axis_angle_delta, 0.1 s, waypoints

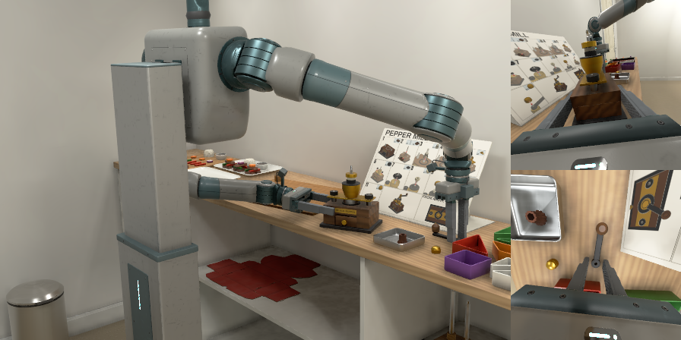R 612 -441 19, -1 -4 -100, 99 -13 0, 33. L 492 -79 59, 39 -91 -9, -92 -40 0, 100. Base. Camera -841 -1400 607, 59 78 -22, 79 -61 -3

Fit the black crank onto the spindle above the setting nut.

right position: 0.0 0.0 -0.5; rotation: 0.55 -0.82 0.16 0.4
left position: 0.1 0.0 0.0; rotation: 0.07 -0.36 0.93 0.7; gripper: 9.0
base: 0.0 0.0 0.0
